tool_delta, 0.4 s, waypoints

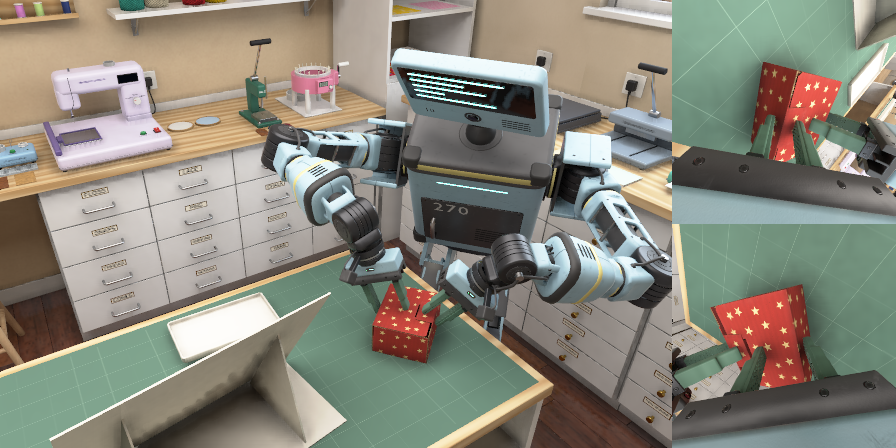R 110 727 883, 36 92 -11, -87 38 30, 53. L 196 724 851, -59 78 20, -74 -62 25, 27. Base. Camera 798, 0 51 86, 100 1 0

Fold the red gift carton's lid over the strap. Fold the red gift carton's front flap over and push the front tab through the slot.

R500501499500500500499 L501500500501500500499 B500500500
